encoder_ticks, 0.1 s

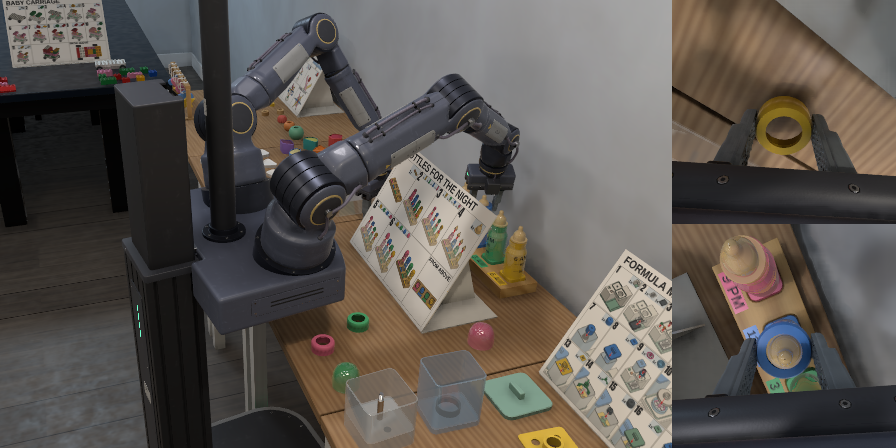R joints -8 72 6 54 -16 48 -45, 658 -12 137, 13 27 -95, 89 -45 0, 48. L joints 13 60 4 93 -49 32 -36, 493 237 31, 0 0 -100, -93 -38 -1, 48. Torso joints 595. Base. Camera -490 -1265 954, 44 76 -47, 87 -49 3
1954,2866,2119,2659,1870,2598,1537,48,2198,2734,2097,3103,1492,2413,1639,48,595,0,0,2048

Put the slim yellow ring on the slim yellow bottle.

1952,2866,2118,2658,1869,2602,1538,40,2193,2691,2114,3122,1510,2444,1628,40,595,0,0,2048
